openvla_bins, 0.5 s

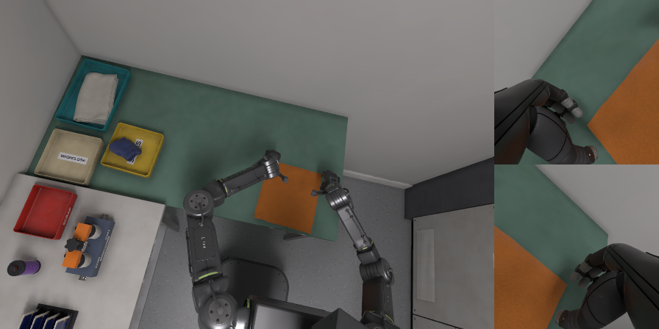R 324 76 1214, -10 26 96, 26 -93 27, 38, tips 12 14 105, 18 65 105, 3 65 105, -11 65 102, -23 67 92. L 106 -1 1213, -14 35 93, -42 83 -37, 38, tips 12 -14 104, 17 -65 105, 3 -64 105, -11 -66 103, -23 -67 92. Base. Camera 1213, 11 -30 -95

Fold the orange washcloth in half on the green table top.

132 105 147 107 122 128 119 128 128 128 128 128 128 128 128 128 128 128 128 128 128 128 142 116 145 126 119 103 120 128 128 128 128 128 128 128 128 128 128 128 128 128 128 128 128 128 128
